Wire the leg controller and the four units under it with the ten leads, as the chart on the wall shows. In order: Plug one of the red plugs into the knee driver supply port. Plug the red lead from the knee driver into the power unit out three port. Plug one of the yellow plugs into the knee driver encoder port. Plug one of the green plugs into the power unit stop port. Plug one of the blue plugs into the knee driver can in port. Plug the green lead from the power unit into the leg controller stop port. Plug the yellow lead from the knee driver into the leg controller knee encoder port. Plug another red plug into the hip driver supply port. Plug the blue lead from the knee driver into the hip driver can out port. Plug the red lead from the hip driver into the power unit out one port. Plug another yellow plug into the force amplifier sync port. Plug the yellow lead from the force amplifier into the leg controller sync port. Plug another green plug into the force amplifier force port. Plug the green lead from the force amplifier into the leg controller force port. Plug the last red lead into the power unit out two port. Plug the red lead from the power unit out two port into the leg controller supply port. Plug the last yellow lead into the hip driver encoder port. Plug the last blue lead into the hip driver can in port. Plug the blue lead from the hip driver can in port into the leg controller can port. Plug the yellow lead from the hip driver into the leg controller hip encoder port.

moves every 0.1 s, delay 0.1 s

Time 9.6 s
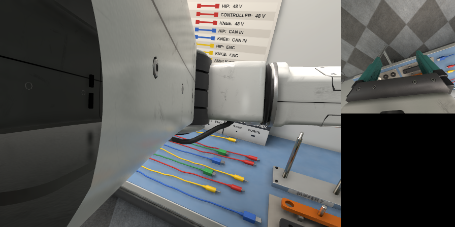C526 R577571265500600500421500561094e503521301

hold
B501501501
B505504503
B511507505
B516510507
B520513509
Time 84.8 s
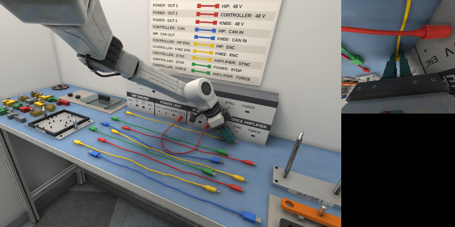C526 R565601400561579495519492598012e457522377

hold
hold
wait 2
R499490498500499500500
R498481497500497500500
R495477496500492501500
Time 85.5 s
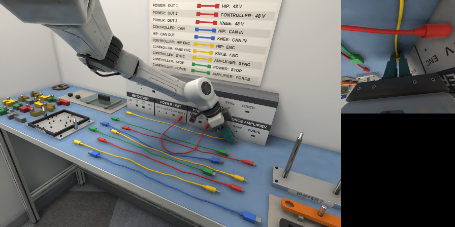C526 R565600399561579495519492598012e457521378

R492479495499486501500e494459513
R490480494498483500500e497454513
R489482493498483499500e497462509
R488483492498482500500e488482502
R487482494498480500500e480501496
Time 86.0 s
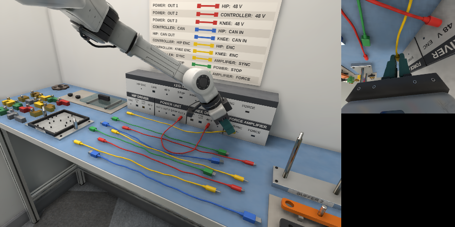C526 R561590397561579508496493600012e454502383

R487480497498479500500e478510493
R487480499499479500500e481511493
R486483501499479500500e484512493
R485487504499479500500e486513493
R488499507499480499500e492520492
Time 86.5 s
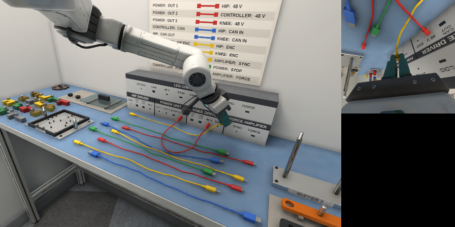C526 R554580395555579527461496592012e444505380

R492512510499480499500e500526492
R495520511499480499500e506531491
R497522510499480500500e509531491
R498523510499480499500e512530491
R498522510500479499500e513528491
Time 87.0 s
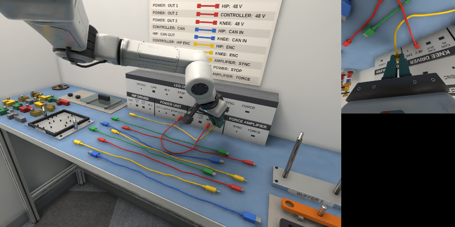C526 R550586399543579543431498572012e444518376

R499520511500481499500
R501517512499483499500
R502510512499488500500
R503503508500493500500
R502500505
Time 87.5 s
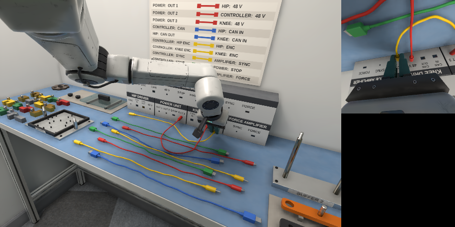C526 R549595405529580553412501547012e451530372

hold
hold
hold
hold
R501500501
R502500502
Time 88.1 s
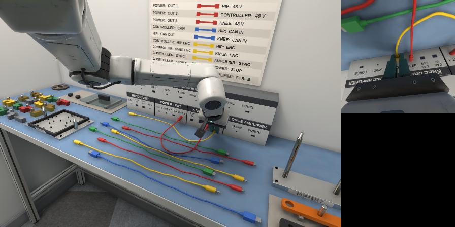C526 R550595407528579554411500545012e452530372

R503499503
R503499504
R503500506
R504500509
R505499513
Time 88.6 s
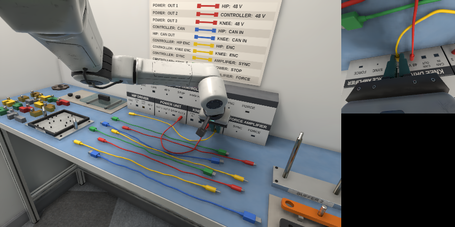C526 R551595408528580554411500545012e453530373

R506498516
R507497517
R506497515
hold
hold
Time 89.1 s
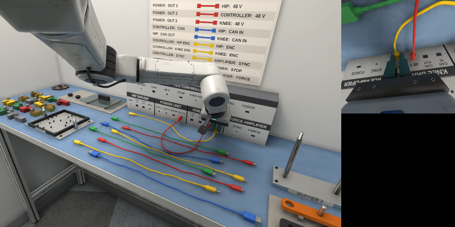C526 R552596410527581552411500545013e456530373

R501498506e499498501
R499498503
R498498502
hold
hold
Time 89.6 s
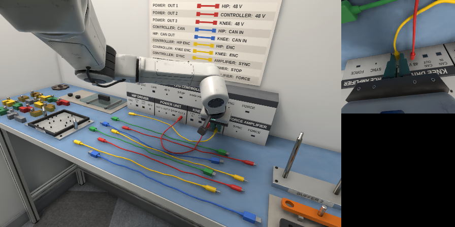C526 R552595410528580554411500545012e455529373

hold
R498499495500503500500
R496499490500506500500
R495500485500512501500
R497501484499517501500
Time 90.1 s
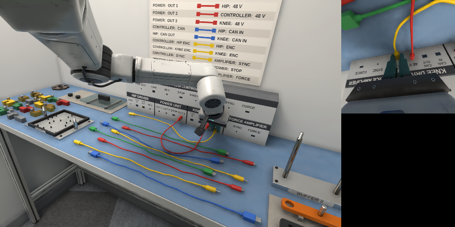C526 R551595408531579552414500550012e453529373

R501501483498520501500e488484505
R504501483498520501500e493483507
R505503483499520501500e497482508
R505505484499520501500e500483508
R505508488499520501500
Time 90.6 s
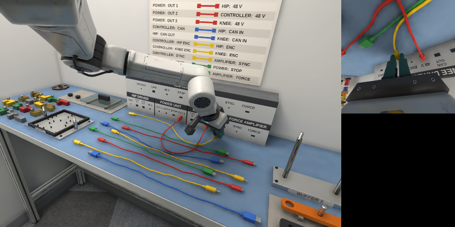C526 R553597399545581537436500577012e448522375

R504512492498520501500
R502511495499518501500
R501508497499515501500
hold
R500501501500503500500
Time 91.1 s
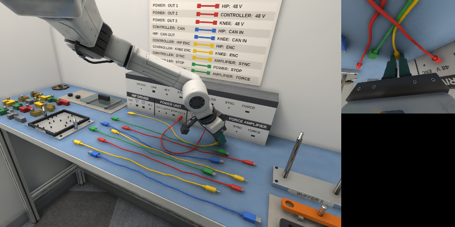C526 R554601396552583521463501593012e450514379

hold
hold
R499501500500500500510
hold
hold
hold
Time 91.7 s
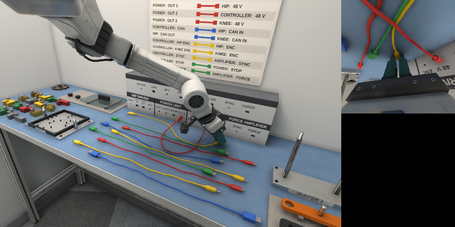C526 R554601396553582520464501593012e451512380

hold
hold
R500499500500499501500
R498499499500499502500
R496499498499500503500
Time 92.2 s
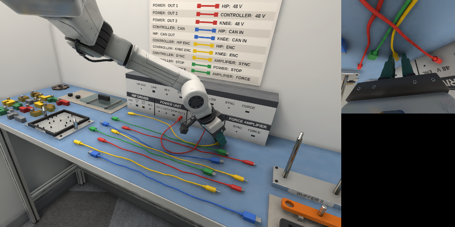C526 R554602396552583520464500593022e451513380

R494500497498500504500
R494501497498500505500
R496501498
hold
hold
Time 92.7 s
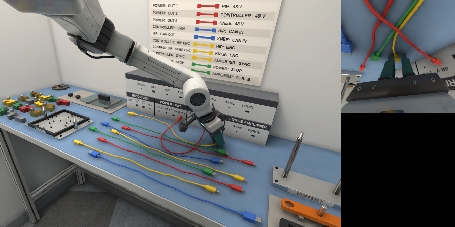C526 R552602395547586518463501593022e452510381

hold
hold
R500500499500500500478
hold
hold
